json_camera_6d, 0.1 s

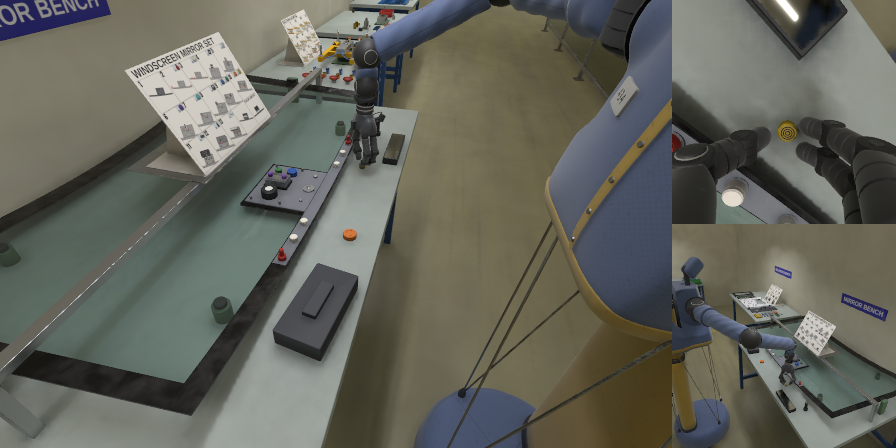R 97 -243 1351, -1 78 63, 44 57 -70, 28, tips 0 -25 176, 15 25 177, -15 24 178. Base. Camera 701, 0 -78 -63
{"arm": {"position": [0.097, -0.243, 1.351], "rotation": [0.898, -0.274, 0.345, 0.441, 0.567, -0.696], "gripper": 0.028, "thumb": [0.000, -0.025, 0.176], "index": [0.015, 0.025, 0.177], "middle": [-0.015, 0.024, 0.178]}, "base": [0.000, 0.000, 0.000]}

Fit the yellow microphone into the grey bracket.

{"arm": {"position": [0.097, -0.239, 1.353], "rotation": [0.898, -0.273, 0.346, 0.441, 0.568, -0.695], "gripper": 0.029, "thumb": [0.000, -0.027, 0.177], "index": [0.015, 0.026, 0.178], "middle": [-0.015, 0.026, 0.179]}, "base": [0.000, 0.000, 0.000]}
